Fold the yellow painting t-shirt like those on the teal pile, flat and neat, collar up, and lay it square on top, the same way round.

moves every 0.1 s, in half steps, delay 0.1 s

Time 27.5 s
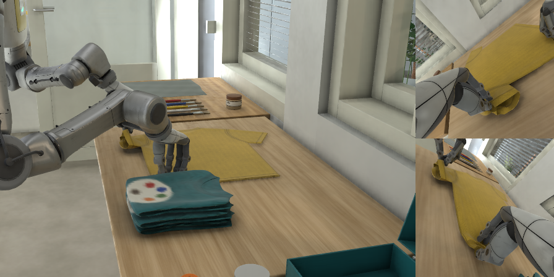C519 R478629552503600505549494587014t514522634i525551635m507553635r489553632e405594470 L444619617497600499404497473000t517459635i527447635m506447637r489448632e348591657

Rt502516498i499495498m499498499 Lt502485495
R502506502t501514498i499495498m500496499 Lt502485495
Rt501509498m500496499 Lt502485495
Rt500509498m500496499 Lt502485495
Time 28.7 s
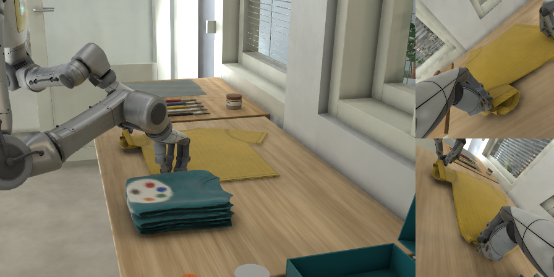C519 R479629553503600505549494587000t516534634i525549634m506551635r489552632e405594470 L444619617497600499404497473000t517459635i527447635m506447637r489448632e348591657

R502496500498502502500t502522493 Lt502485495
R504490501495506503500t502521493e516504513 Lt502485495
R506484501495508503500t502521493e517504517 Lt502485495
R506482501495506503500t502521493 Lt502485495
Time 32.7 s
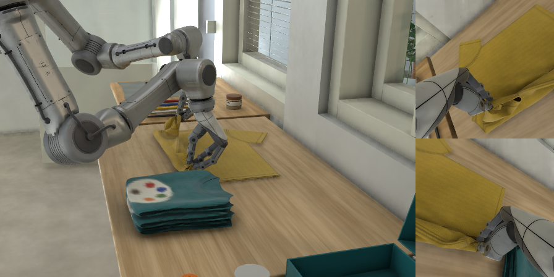C519 R495621557451587501587549497000t516535634i526550634m505552636r489552632e436591498 L486614629447584485420445476000t517459635i527447635m506447637r489448632e409576661

R511510498501522508500t502521492e525490510 L529524507497500504500t502485495
R508510499501520508500t502521492e520492515 L525526506499500504500t502485495
R506510499501518506500t502521492e518490511 L521526506499500504500t502485495
R506508499501516506500t502521492e521490506 L517526505499500504500t502485495
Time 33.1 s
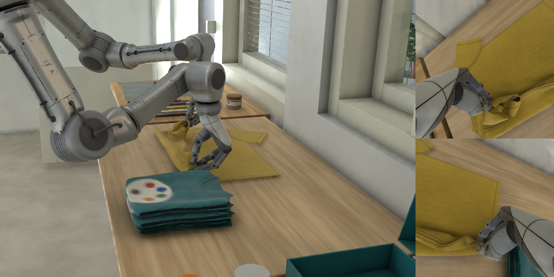C519 R497623557447584509583554484000t516535634i526550634m505552636r489552632e438590499 L491619631443581484422441477000t517459635i527447636m506447637r489448632e415574659

R506508499501516506500t502521492e522490502 L516522503t502486495
R504508499501514504500t502521492e520490501 L514520502500500500500t502486495
R502508500502510502500t502521493 L510518502500500502500t502486496
R502506500502508502500t502521493 L506516501t502486496
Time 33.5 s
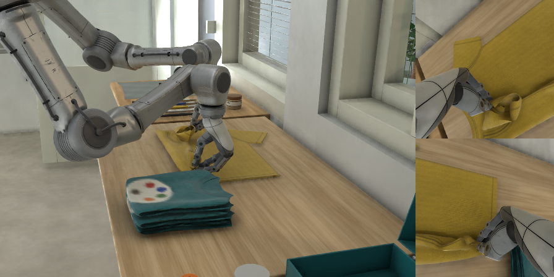C519 R498624557445582515579557477000t516535634i526550634m505552635r489552632e440590498 L494622631442580484423440478000t517459635i527447636m506447636r489448632e417573657

Rt502521493 Lt502486496
R500502500t502522492 Lt502486495
Rt502522492 L500500500t502486495
Rt502521492 Lt502486495
Rt502521492 Lt502486496
Rt502521492 L500502500t502486496
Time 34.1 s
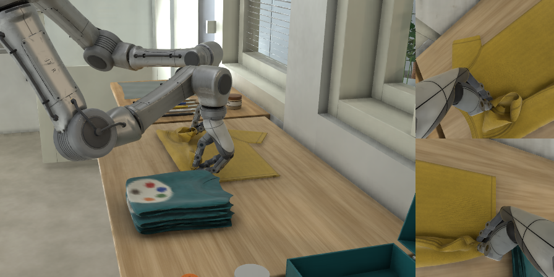C519 R498625557445582517578558475000t516535634i526550634m505552635r489552632e439590499 L495624631442580484424439478000t517458635i527446636m506447636r489448632e418573656

Rt502521493 Lt502486496
Rt502521493 Lt502486495
Rt502521493 Lt502486495
Rt502522492 Lt502486495
Rt502522492 Lt502486496
Rt502521492 L502502500t502486496
Rt502521492 L504502501t502486496
R498502500t502521492 L508504501t502486495
R496504499t502521493 L508506501t502486495
Rt502521493 L508506501t502486495
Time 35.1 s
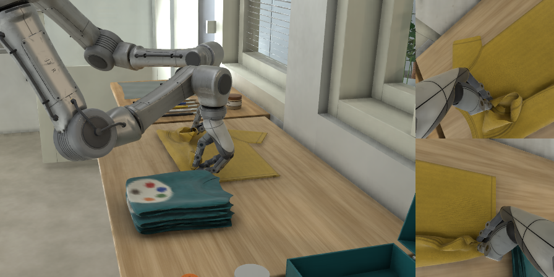C519 R498625557445582517578558475000t516535633i526550634m505552635r489552632e439590499 L496624632442579484424439478000t517458635i527446636m506447637r489448632e420572656

Rt502522493 L506504501t502486496
Rt502522493 L504504501t502486496
Rt502521492 Lt502486496
Rt502521492 L500502500t502486495
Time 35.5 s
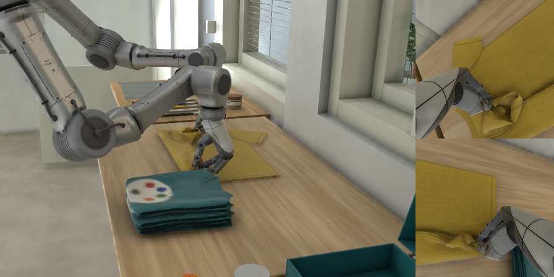C519 R498625557445582517578558476000t516535634i526550634m505552636r489552632e439590498 L497625632442579484424439478000t517458635i527446636m506447637r489448632e420572655

Rt502521492 Lt502486495
Rt502521492 Lt502486495
Rt502519494i496493497m501495497r500502500 Lt501489496i497506498m500502498r500498500
Rt500507498i499505501m501508500r500512501 Lt499501499i499494501m501491500r499488501
Rt498493500i500521502m501519500r500525502 Lt498514499i500481501m500479499r500475502
Rt498487501i501526501m500523500r500528501 Lt497519499i500478501m500476500r500473501
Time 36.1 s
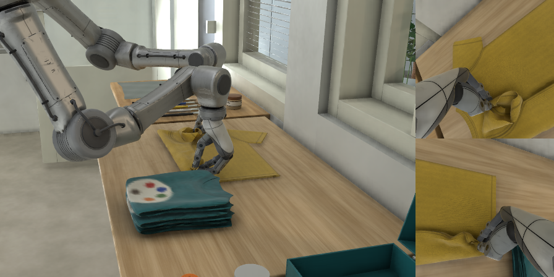C519 R498625557445582517578558475002t516537633i525553635m507556635r489558632e439590498 L497625632442580484424439478000t517459635i526444636m507443636r488442632e421572655

Rt497484501i500523500m500518500r500517499 Lt497518499i500479498m500483499r500483499
Rt499491500m500511500r500506498 Lt499509500i499489498m500492500r500494498
hold
Ri500504500m500505500 Lm500498500
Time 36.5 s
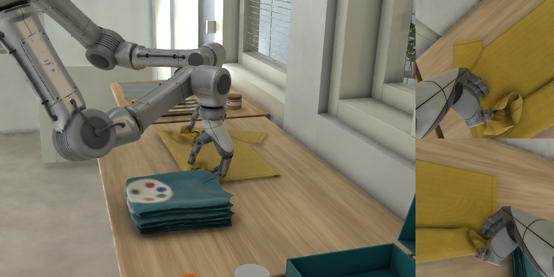C519 R498625557445582517578558476037t514523634i525577635m507576635r489579632e439590499 L497625632442580484424439478039t514477634i525422635m507423635r489420632e420572655

Lm500498500
Rt500500501m500504501
Rm500504501 L502502500m500497500
R502504500i500503500 L504502501
R506504501m500504502 L508500501500500498500
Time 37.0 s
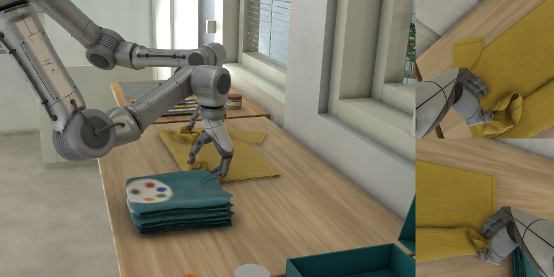C519 R498625557445582517578557475039t514522634i525578635m506578635r489580631e439590499 L498625632442580484424439478039t514477634i525422635m507422635r489420631e421571655

R512504502498502498500i500503501 L512500500501500496500
R518502503497504493500i500503501m500505501 L518498501501500492500
R522498504497504491500i500503501m500505501 L522496504502500488500m500499501
R525496506496504489500 L523492506504500487500m500500501
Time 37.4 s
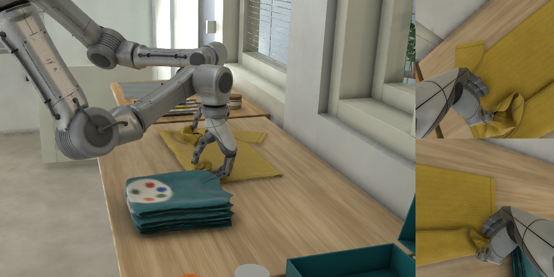C519 R502624558448584516580554473041t514522634i525579636m506580636r489580631e441589500 L501624633446583485420444477041t514477634i525421635m507420635r489420631e422571655

R527492507496504487500 L525488506504500487500m500501500
R529486507496504485500i500499500m500501500 L525484506505500485500m500502500
R531480507495506483500i500498500m500497499 L527480508505498483500
R531476507494506485500 L525476508505498483500m500501500
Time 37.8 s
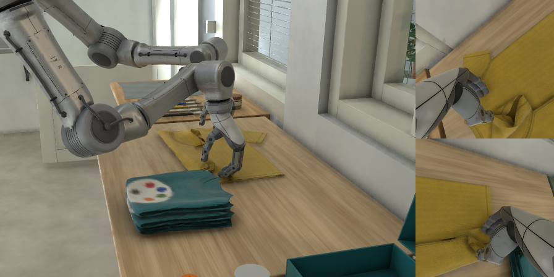C519 R509622560458590515584544468042t514522635i525580636m506582636r489580631e444587501 L507621635455589487415454475040t514477634i525421635m507421636r489420631e422570656

R529474507494506485500 L525472508505500483500
R525472506494504485500 L525470508505500483500
R521472506494504485500m500499500 L523468506505500483500
R520472503494504487500 L519468505505500485500
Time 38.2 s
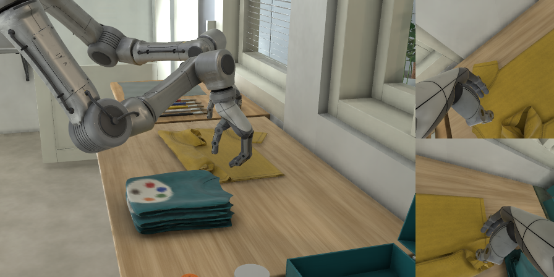C519 R514616561467594513586535464041t514522635i525579636m506579635r489580631e447586502 L513615636466593490410464474040t514477634i525421635m507421636r489420631e421570658

R517472505496504487500 L513470504502500486500
R513474504498504489500 L512474504502500490500
R510480502497504491500 L510480502503500492500
R506488499 L506486501503500494500
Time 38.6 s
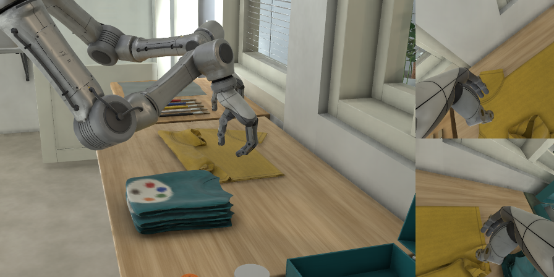C519 R518610562476596511588527461040t514522635i525579636m506579635r489580631e449585504 L516608637474596492407473473040t514477634i525421635m507421636r489420631e421569660

hold
L500500500
R500502500
hold
R494502499499498496500t500498500i500503500m500503500r500503500 L491502494501500496500t500503500i500497500m500497500r500497500
R482504497496496489500t499494500i500506500m500507500r500506500e504498488 L478502486502500490500t499506500i500493500m500493500r500494500
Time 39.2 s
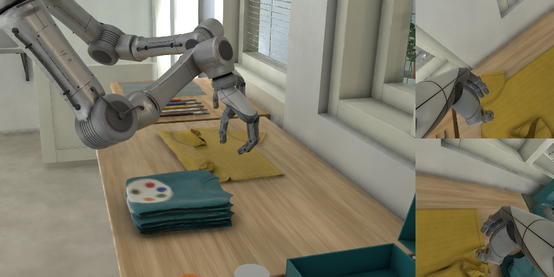C519 R519609562477597510588525460040t514522635i525579636m506579635r489580631e449584504 L517607637476597493407475473040t514477634i525421635m507421636r489420631e420569660

R474504496494496487500t499491500i500509500m500510500r500509500 L468504483505498485500t498510500i500490500m500490500r500491500
R470504495494496485500t499491500i500508500m500508500r500508500 L464506482505498485500i500492500m500492500r500492500
R472502497494496485500m500505500 L464506482505498485500
R474504500492496485500 L464508484505498485500
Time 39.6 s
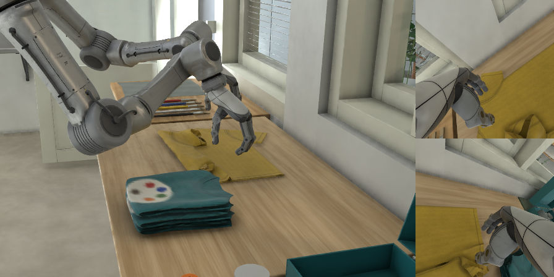C519 R514610561487599506591514462059t512513635i525588636m506589635r489589631e445587499 L511607634487599496405486472059t512487634i525411635m507411636r489411631e411576661

R474506500492494485500 L464508484505498485500m500499500e468512511
R472508497494494485500 L464508482505498485500e468512509
R472508497494496485500 L464508482505496485500e469514505
R472506499494496485500 L464512482505496485500
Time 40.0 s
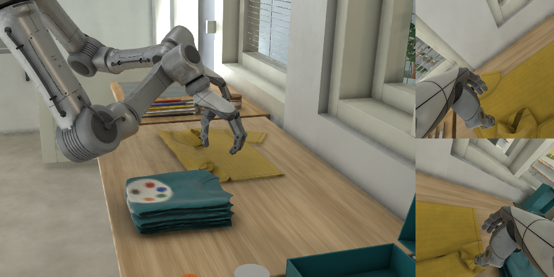C519 R509611560498600501594502465061t512512634i525589636m506590635r489590631e442588496 L505608631497600499405497470061t512488634i525411635m507410636r488410631e403579662

R474508498494494485500 L466512482505498485500
R474510498494494485500 L468514483505498485500
R474510498496496485500 L472514485505498485500
R476510500497496483500 L472514487505498485500
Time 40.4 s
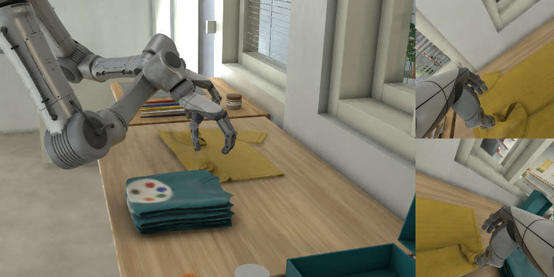C519 R504612560510599496594490469062t512512634i525589636m506590635r489590631e437590492 L498610627510599503406510468061t512488634i525411635m507410636r488410631e393585661

R474514500495496483500 L471514489507496483500
R473516502495496483500e498498488 L469518489507496481500
R474518500495496483500 L471520489507496483500
R476518500495496483500 L475522490507496483500
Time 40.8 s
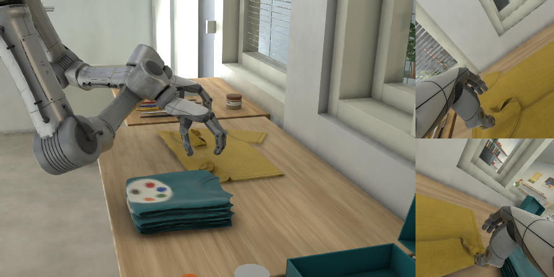C519 R499615559524597493593475473062t512512634i525589636m506590635r489590631e432592487 L491613625524597509409525467061t512488634i525411635m507410636r488410631e381589658

R480518501496496485500 L479522491505498485500
R486518502498496489500 L483520493504498488500
R492520501499498494500 L490520496
R498522500 L498522498500500498500
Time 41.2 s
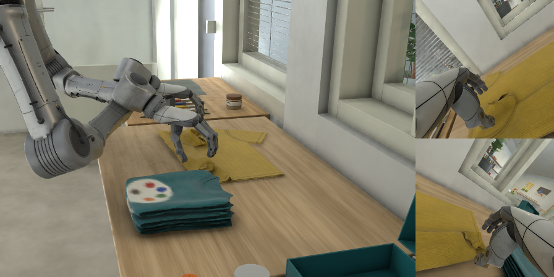C519 R495618560534594491591465476062t512512634i525589636m506590635r489590631e430592485 L487616623532594513412535466061t512488634i525411635m507410636r488410631e375592655

R504522499 L504522499
R509520497 L506520499e513496506
R511516498 L506518499e515494509
R513510496 L508512501
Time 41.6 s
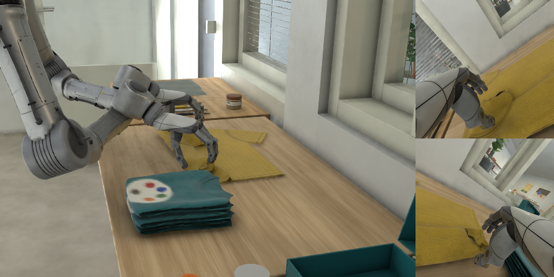C519 R496622559534594491591465476062t512512634i525589636m506590635r489590631e429592485 L488620623533594512413535467061t512488634i525411635m507410636r488410631e375592655

R515508496 L512508504
R517506495 L515504505
R519504495 L521504508
R521502495 L525504510
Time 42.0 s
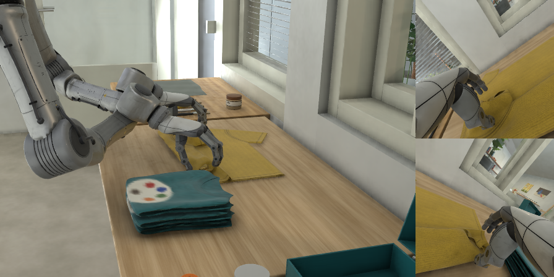C519 R500624558534594491591465476062t512512634i525589636m506590635r489590631e431592485 L491622624533594512413535467061t512488634i525411635m507410636r488410631e378591655

R523500496 L529502511
R523500496e527488496 L529502511
R523500494 L529502511
R524500492 L529502511
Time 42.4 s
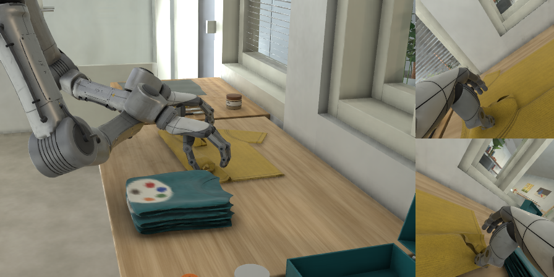C519 R504623557534594491591465476062t512512634i525589636m506590635r489590631e433591485 L497622626533594512412535467061t512488634i525411635m507410636r488410631e381591655

R524502492 L529504511
R523502494 L530504513e535486512
R523502494 L530504513e534484514
R523504494 L530504515
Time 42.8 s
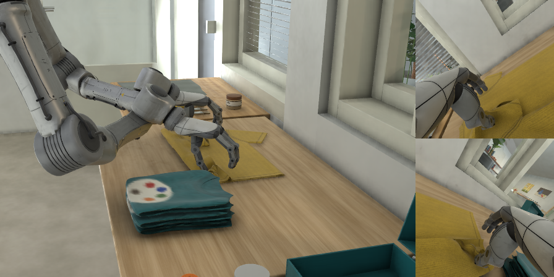C519 R510623556534594491591465476062t512512634i525589636m506590635r489590631e437589484 L504623629533594512412535467061t512488634i525411635m507410636r488410631e388589655

R523504494 L530502515
R524502492t500500499 L528502515
R526502492 L528502513
R526504492 L530502513t500500499
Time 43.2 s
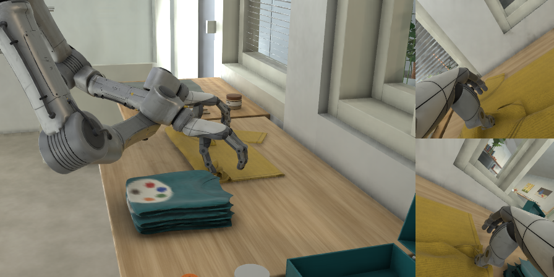C519 R515624554534594491591465476062t512512634i525589636m506590635r489590631e438588484 L510623632533594512412535467061t512488634i525411635m507410636r488410631e391588655

R526502492 L530502513
R526502490500502500500 L528502513500502500500
R526502488502504502500 L527502510500504502500
R526502490e527486498 L528502513e534478518
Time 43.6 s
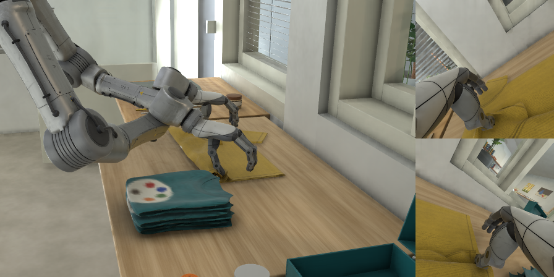C519 R521624552534594491591465476062t512512634i525589636m506590635r489590631e441587484 L516623634532594512412535467062t512488633i525411635m507410636r488410631e396586655

R525502494500502502500e528484501 L529502511498502502500
R525502498500504502500e527486508 L527502510498502502500
R524500502501504504500 L525502510497504504500t500500501
R523500506503504505500 L523498508499504504500
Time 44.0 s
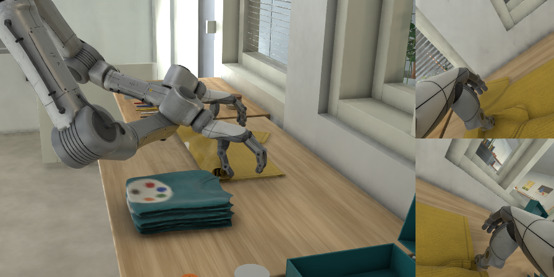C519 R527624551531595491591468473062t512512634i525589636m506590635r489590631e445585485 L523623637530595510411532469062t512488633i525411635m507410636r488410631e403582657

R523496508503506507500 L523494508499502506500
R521494506501506506500 L525490508497502508500t500499500
R521488506503506509500 L525488508497504508500
R521486508505508509500 L525486508496504510500
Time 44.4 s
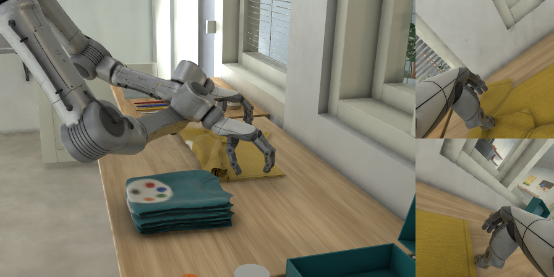C519 R531623552526596491591472469062t512512634i525589636m506590635r489590631e448584489 L527622638526596508409528470062t512489634i525411635m507410636r488410631e408579657

R519486509503508509500 L523486508498504510500
R518484511503508509500 L523484506498504510500
R514488510503506509500 L515488505497502508500
hold
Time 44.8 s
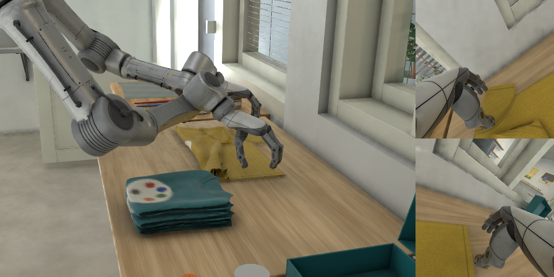C519 R535620554519598493591480464062t512512634i525589636m506590635r489590631e451582494 L532619640519598506406520473061t512488634i525411635m507410636r488410631e414574659

hold
hold
L500502500
R498498500500498500500 L500500500
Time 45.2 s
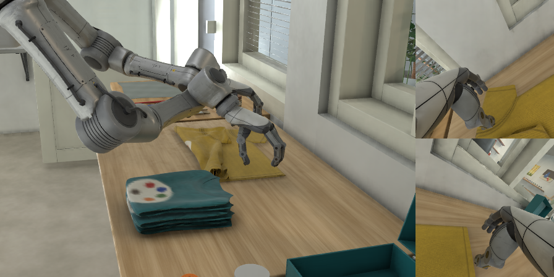C519 R536619555517598493591482462062t512512634i525589636m506590635r489590631e453582495 L533618640518598505406518473061t512488634i525411635m507410636r488410631e416573659

R498492500500496502500 L496492497500500502500
R494486499501492504500 L490486498499500504500
R490480498501488504500 L484480499499500506500
R486478498501484506500 L478478498499500508500
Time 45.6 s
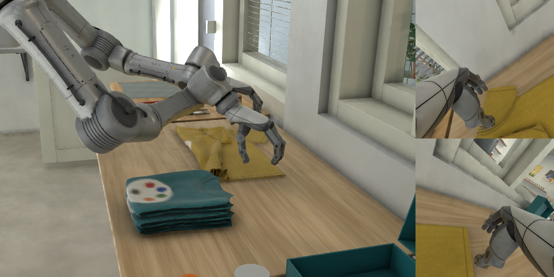C519 R536617555515599494592483465062t512512634i525589636m506590635r489590631e453581494 L532616640516599504405517473061t512488634i525411635m507410636r488410631e415573660

R482476497501482508500e519482473 L474476496499500508500
R478476496500480510500 L470476497498500510500e503478531
R474474496500480510500 L466474496496500510500e503476533
R470474497500480512500 L458476495496500510500
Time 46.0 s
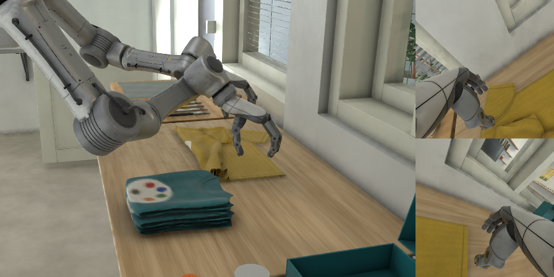C519 R531611554510599496597490480062t512512634i525589636m506590635r489590631e453580486 L526610639510599503404510473061t512488634i525411635m507410636r488410631e413571665

R466478498500478512500 L450478494496500512500
R462480496500476512500 L446480495496500512500
R458482495502476512500 L444482495498500512500
R457486493502478512500 L440486494498500512500
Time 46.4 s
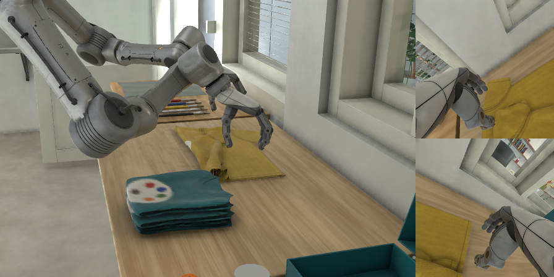C519 R524606553503600497600497495062t512512634i525589636m506590635r489590631e453579481 L516606638504600500404504473061t512488634i525411635m507410636r488410631e409571669

R455488493500478510500 L438488492496500512500
R451492492500478510500e509484471 L437492490496500512500
R448494494500480510500e507484473 L437494492498500512500
R450496494500484510500e506486479 L438498492498500512500
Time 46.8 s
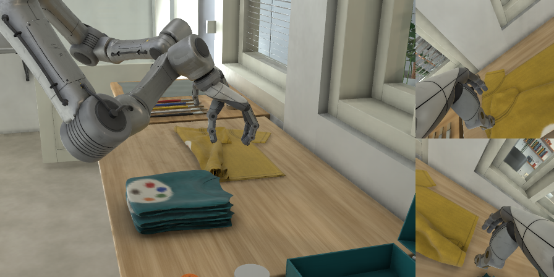C519 R512603551495600497599505514062t512512634i525589636m506590635r489590631e450578472 L501603636495600498404495473061t512488634i525411635m507410636r488410631e401573673

R452498496500486510500 L442498493498500510500
R458502497501486508500 L449500492499498508500
R468502497501488506500 L459500491497498506500e495490515
R478502498 L473502493
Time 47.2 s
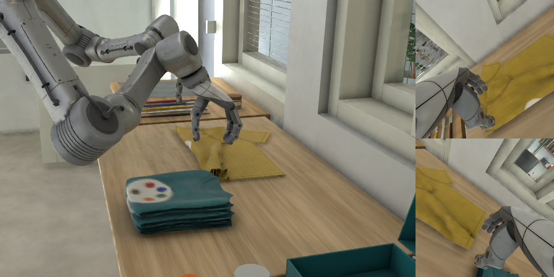C519 R502602550489599497596511525062t512512634i525589636m506590635r489590631e447578468 L489602634490599497405489472061t512488634i525411635m507410636r488410631e396574675

R490502498500498502500
R498502500 L498502500500500502500
hold
hold
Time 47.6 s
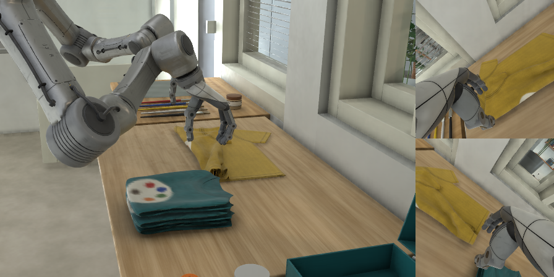C519 R500602550488599496596512527062t512512634i525589636m506590635r489590631e447578468 L487602634488599496405488472061t512488634i525411635m507410636r488410631e395573676

R502508502t501504501i500497500m500496500r500497500 L501508504500502498500t501497500i500504500m500504500r500503500
R503514505501500496500t501508501i500494500m500493500r500493500 L505512507501506496500t501493500i500507500m500507500r500507500
R507518507501500494500t502510501i500490500m500490500r500490500 L508518511501508494500t502490500i500510500m500510500r500510500
R509522508503500494500t501505500i500495500m500495500r500495500 L510522514501510494500t501496500i500505500m500505500r500505500
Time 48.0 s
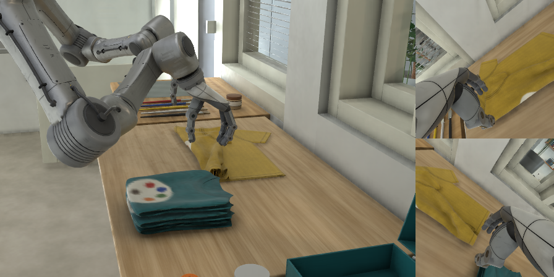C519 R501604551490599496596511527052t513517634i525585636m506585635r489586631e447578468 L488603635490599497404489475052t513484634i525415635m507415636r489414631e394573677

R511526510503500492500t501504500i500495500m500495500r500495500 L512526514501510492500t501497500i500504500m500505500r500505500
R511528510504500490500t500500499m500499500r500497500 L512530514501512492500m500501500
R510530512504500490500t500508499i500494499m500497500r500497500 L512532514502512490500t501489498i499506499m500504499
R511532510503500492500t500501500i500498500 L514532516500512490500t500499500i500501500m500501500
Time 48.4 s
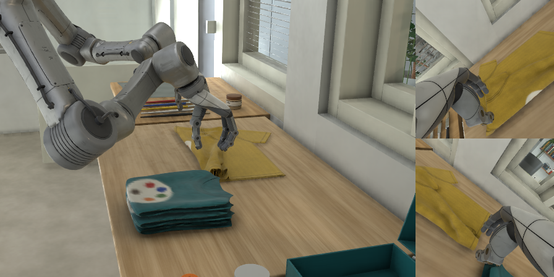C519 R504609553495600498596506527041t514522634i525579636m506579635r489579631e444580469 L490609638494600499402494483042t514479634i525421635m507421636r489421631e391573678

R513532510501502492500t500502500i500497500 L515532519500512490500t500496500i500502500m500502500
R512530512502502490500i500501500 L515530517502512490500t499503501i500498501m500499500
R510528512504500490500 L514528514501510492500
R507524509503500492500 L512526514501510492500
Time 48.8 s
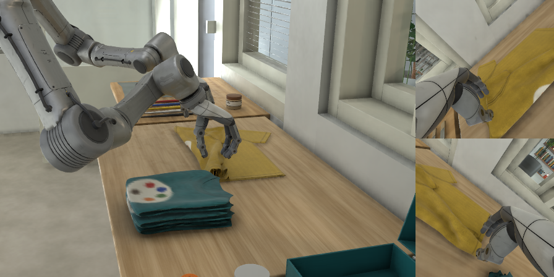C519 R506615555500600499596500526037t514524634i525576636m506578635r489578631e443582471 L494615641500600500400500492036t514475634i525423635m507422635r489421631e389573679

R505520505503500494500 L511520510499508494500
R505516505 L507514507499506496500
R504510503500500498500 L503508505
R500504500500500498500 L502504502500500498500
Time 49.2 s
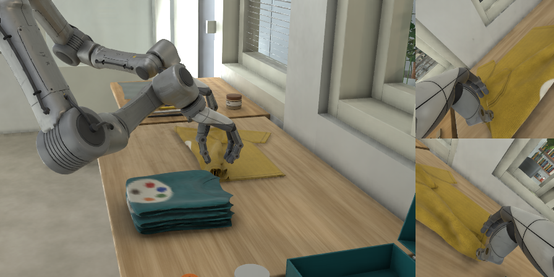C519 R508619557504600501596496527037t514524634i525577635m506578635r489578631e441583472 L496619644504600500400504498039t514477634i525422636m507421635r489421631e388573679

hold
hold
R500502500
hold
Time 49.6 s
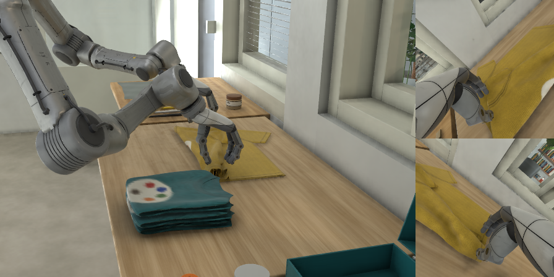C519 R508619557504600501596496527037t514524634i525577635m506578635r489578631e441583472 L496619644505600500400505498039t514477634i525422636m507421635r489421631e388574679

R496502501 L500504500500502500500
R489502502 L498508500
R485502504 L498512500500504500500
R481502505500500502500 L500516500500506500500
R479506507 L500518502500508500500
